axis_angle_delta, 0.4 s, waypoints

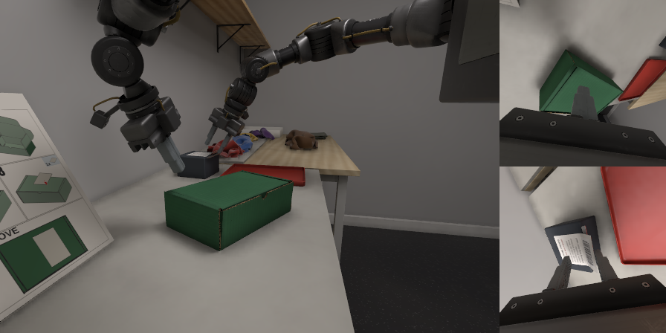R 716 -415 909, 50 -2 -87, -87 4 -50, 44. L 624 -2 932, -22 -42 -88, 6 -91 42, 0. Base. Camera 348 469 1052, 25 -94 -22, -96 -26 1

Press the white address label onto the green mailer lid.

right position: -0.1 0.0 -0.1; rotation: -0.87 -0.49 0.08 0.4; gripper: 0.0
left position: 0.0 0.0 0.0; gripper: 0.0
base: 0.0 0.0 0.0
